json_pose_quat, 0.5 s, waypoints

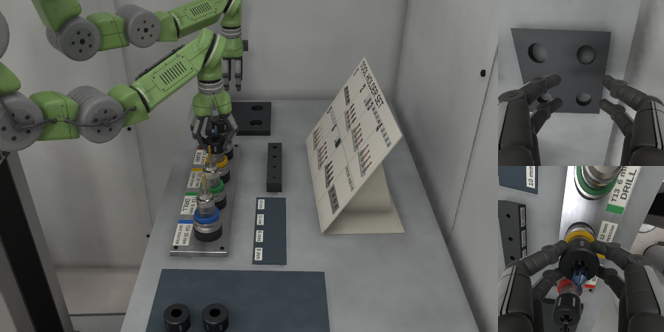R 441 138 125, 0 1 -100, -98 -17 0, 27, tips 20 -23 146, 18 20 146, -18 22 146, -18 -25 146. L 484 523 118, -1 0 -100, 5 100 0, 51, tips 18 34 147, 18 -34 147, -18 -34 147, -18 34 146. Base. Camera 532 -1004 812, 0 83 -55, 100 -1 -3
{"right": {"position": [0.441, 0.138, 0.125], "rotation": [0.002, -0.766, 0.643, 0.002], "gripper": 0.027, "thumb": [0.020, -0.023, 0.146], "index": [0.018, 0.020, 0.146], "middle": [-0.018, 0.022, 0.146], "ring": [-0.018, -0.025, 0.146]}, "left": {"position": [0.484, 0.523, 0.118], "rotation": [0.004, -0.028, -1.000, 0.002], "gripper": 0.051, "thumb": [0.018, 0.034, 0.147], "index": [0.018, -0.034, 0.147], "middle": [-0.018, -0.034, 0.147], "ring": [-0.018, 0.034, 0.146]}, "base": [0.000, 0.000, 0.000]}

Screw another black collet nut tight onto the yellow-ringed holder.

{"right": {"position": [0.442, 0.137, 0.125], "rotation": [0.000, -0.268, 0.963, -0.001], "gripper": 0.012, "thumb": [0.019, 0.002, 0.134], "index": [0.018, -0.018, 0.126], "middle": [-0.018, -0.018, 0.126], "ring": [-0.018, 0.014, 0.127]}, "left": {"position": [0.484, 0.522, 0.119], "ring": [-0.018, 0.034, 0.147]}}
